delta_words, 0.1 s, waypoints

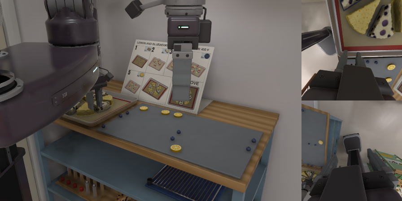R 55 155 467, 0 100 0, -11 0 -99, 94. L -225 408 972, -1 100 0, 72 1 69, 28. Base. Camera 480, 0 37 93, 100 1 0

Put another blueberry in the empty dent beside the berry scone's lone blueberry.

R right 0 tipaway 0 L right 28 down 4 near 46 cw 2 tipright 1 open 1 B500500499
